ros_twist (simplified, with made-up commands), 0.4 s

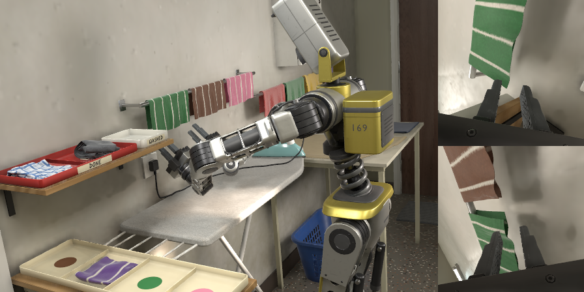R 627 -36 1126, 74 0 67, 67 0 -74, 26. L 620 166 1122, 74 0 67, 67 0 -74, 28. Base. Camera -519 1482 1513, 55 -80 -24, -84 -54 -10

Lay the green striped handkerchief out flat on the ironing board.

right_twist: {linear: {x: 0.022, y: -0.004, z: 0.040}, angular: {x: 0.00, y: 0.00, z: 0.02}}
right_gripper: {position: 0.031}
left_twist: {linear: {x: 0.035, y: 0.004, z: 0.034}, angular: {x: 0.00, y: 0.00, z: 0.00}}
left_gripper: {position: 0.029}
cmd_vel: {linear: {x: 0.000, y: 0.000}, angular: {z: 0.000}}
